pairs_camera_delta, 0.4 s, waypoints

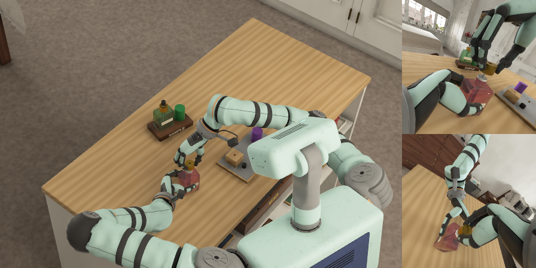R -31 87 1851, -3 67 74, -93 26 -28, 20, tips 13 22 104, 18 53 106, 4 55 105. L -38 137 1907, 74 -9 66, 56 63 -54, 34, tips 13 -15 104, 18 -62 105, 4 -63 105. Base. Camera 1544, 4 -67 -74

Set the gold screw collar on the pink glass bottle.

R: position x=+0 y=+8 z=+8 grip=-15 thumb thumb_x=+1 thumb_y=+16 thumb_z=-4 index index_x=-1 index_y=-10 index_z=-3 middle middle_x=+0 middle_y=-5 middle_z=-2 | L: position x=+0 y=+0 z=+0 grip=-14 thumb thumb_x=+1 thumb_y=-24 thumb_z=-7 index index_x=-1 index_y=+15 index_z=-4 middle middle_x=-1 middle_y=+9 middle_z=-2
